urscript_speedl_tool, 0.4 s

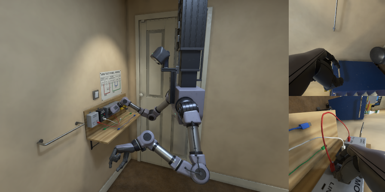R -365 573 1523, -66 62 44, -42 19 -89, 5, tips 11 35 122, 22 65 125, 5 45 63, -12 42 56, -28 40 51. L -155 535 668, -39 66 -65, 92 22 -33, 16, tips 15 -25 124, 22 -68 126, 5 -43 74, -11 -40 66, -27 -38 59. Base. Camera 1532, 0 24 97, 100 0 0

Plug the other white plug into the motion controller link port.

speedl(in_tool([-0.026, -0.053, -0.079, 0.30, 0.01, 0.45]), a=5) # right
rq_move(212) # right
set_thumb([0.008, -0.016, 0.002]) # right
set_index([0.002, 0.001, -0.001]) # right
set_middle([0.000, -0.002, 0.024]) # right
set_ring([0.000, -0.003, 0.020]) # right
set_little([0.000, -0.005, 0.017]) # right
speedl(in_tool([0.000, 0.000, 0.000, 0.00, 0.00, 0.00]), a=5) # left
rq_move(213) # left
set_thumb([0.000, 0.000, 0.000]) # left
set_index([0.000, 0.000, 0.000]) # left
set_middle([0.000, 0.000, 0.000]) # left
set_ring([0.000, 0.000, 0.000]) # left
set_little([0.000, 0.000, 0.000]) # left
set_base([0.000, 0.000, 0.000])
